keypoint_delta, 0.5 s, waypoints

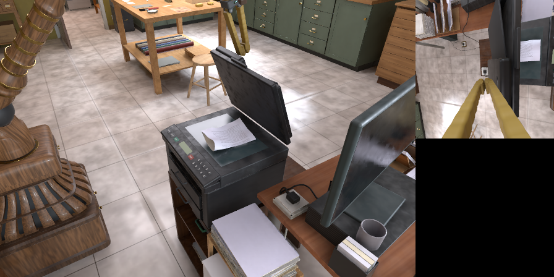R 134 417 1201, 27 95 15, -78 31 -55, 0. Camera 1585, -2 59 81, 100 3 0

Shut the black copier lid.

R499502495500500501500501501
